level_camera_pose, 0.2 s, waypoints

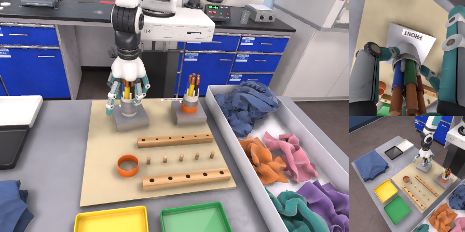R -102 440 612, 0 100 0, 98 0 -22, 49, tips 0 -35 147, 100 -32 140, 19 26 146, -19 25 146, -89 -29 145. Camera 548, 7 63 77, 99 -11 0
R474610403500600500598500478049t500500500i500500500m500500500r500500500l500500500

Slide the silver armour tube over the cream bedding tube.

R474610403500600500598500478034t500504499m498497499r502497499
